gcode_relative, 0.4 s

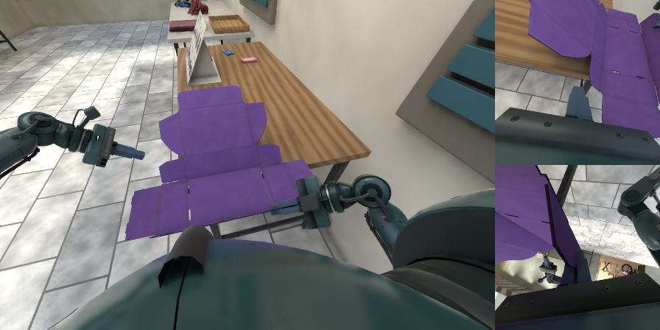R 299 -144 832, 28 79 -55, -90 1 -45, 3. L 561 203 858, 7 -75 -66, -100 -3 -7, 0. Base. Head -14 49. Camera 105 -19 1253, 64 -16 -75, -25 -97 0

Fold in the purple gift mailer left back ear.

T1 G91 G1 X14.0 Y0.8 Z3.9 A0.4 B15.3 C-0.2 S0.0
